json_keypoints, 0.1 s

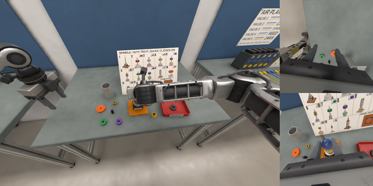R 477 13 162, 75 15 -64, 20 -98 0, 34. L 388 371 181, 0 0 -100, 99 -10 0, 58. Base. Head 0 46. Camera 121 0 509, 70 0 -72, 0 -100 0
{"right": {"points": [386.8, -5.3, 239.1, 471.7, 38.8, 161.9, 482.3, -13.8, 162.0]}, "left": {"points": [387.9, 370.6, 300.6, 426.6, 367.1, 180.6, 349.3, 374.9, 180.6]}, "base": [0.0, 0.0, 0.000], "head": [-0.001, 0.802]}

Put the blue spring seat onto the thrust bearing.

{"right": {"points": [385.9, -5.3, 236.7, 472.0, 32.6, 159.5, 480.1, -7.6, 159.7]}, "left": {"points": [387.7, 370.4, 300.7, 426.3, 366.8, 180.7, 349.1, 374.6, 180.7]}, "head": [-0.002, 0.801]}
